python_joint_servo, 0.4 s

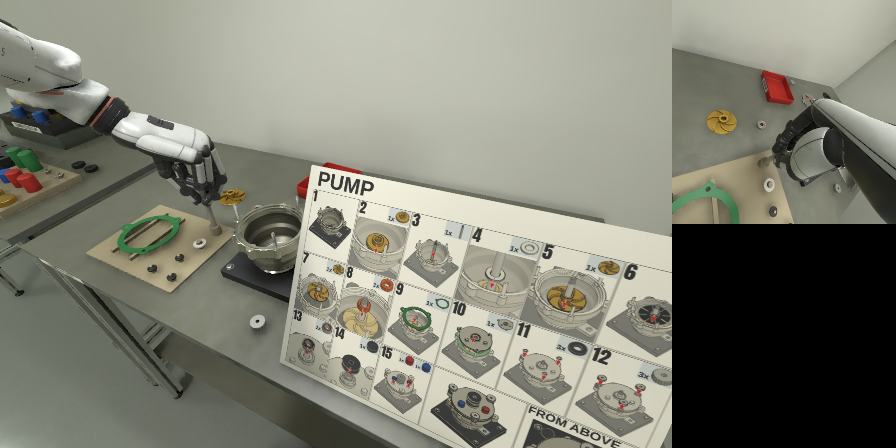R joints -31 19 95 -64 85 82, 610 179 972, 0 0 -100, 50 -87 0, 0, tips 23 58 175, 34 75 178, 8 76 177, -14 59 83, -31 59 76. Torso joints 455. Camera 136 -216 1321, 76 17 -63, 18 -98 -5
arm.servo_j([-0.547, 0.335, 1.659, -1.116, 1.482, 1.425])
arm.gripper.move(0.000)
arm.move_thumb(0.023, 0.058, 0.175)
arm.move_index(0.034, 0.075, 0.178)
arm.move_middle(0.008, 0.076, 0.177)
arm.move_ring(-0.014, 0.059, 0.083)
arm.move_little(-0.031, 0.059, 0.076)
torso.move(0.455)

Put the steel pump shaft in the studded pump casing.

arm.servo_j([-0.547, 0.339, 1.669, -1.113, 1.470, 1.437])
arm.gripper.move(0.020)
arm.move_thumb(0.021, 0.048, 0.176)
arm.move_index(0.034, 0.088, 0.178)
arm.move_middle(0.009, 0.089, 0.178)
arm.move_ring(-0.014, 0.058, 0.091)
arm.move_little(-0.030, 0.056, 0.085)
